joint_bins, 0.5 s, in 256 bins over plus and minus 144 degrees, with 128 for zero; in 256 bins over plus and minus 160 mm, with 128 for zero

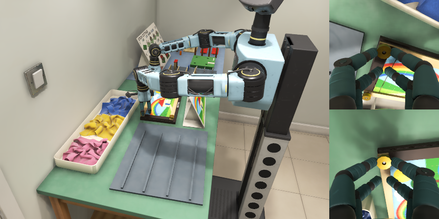R joints 74 44 -87 68 -93 76 25, 565 -290 50, 0 8 -100, -100 3 0, 20, tips 19 -18 131, 19 18 131, -19 12 129, -19 -12 129. L joints 83 4 -103 57 -84 75 -15, 524 0 51, -8 -3 -100, 38 -93 0, 19, tips 19 17 131, 19 -18 131, -19 -10 128, -19 8 128. Torso joints 708. Base. Camera 180 1044 798, 19 -81 -56, -97 -24 2

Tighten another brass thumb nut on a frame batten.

129 128 126 128 125 125 185 11 128 128 128 128 128 128 128 128 128 128 128 128 128 128 127 128 125 130 76 10 128 131 130 128 123 129 128 124 129 128 132 129 129 128 128 128
